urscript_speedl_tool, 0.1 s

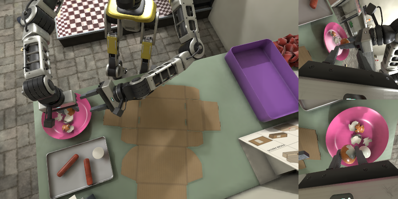R -295 628 183, 0 100 -1, -96 0 -29, 40. L -204 570 196, -92 34 -17, -38 -77 51, 56. Base. Camera 1498, 4 94 35, 100 -4 0

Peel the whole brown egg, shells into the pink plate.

speedl(in_tool([0.003, 0.028, -0.004, -0.22, 0.68, -1.27]), a=5) # right
rq_move(177) # right
speedl(in_tool([-0.001, 0.001, 0.062, 0.00, 0.00, 0.00]), a=5) # left
rq_move(125) # left
set_base([0.000, 0.000, 0.00])
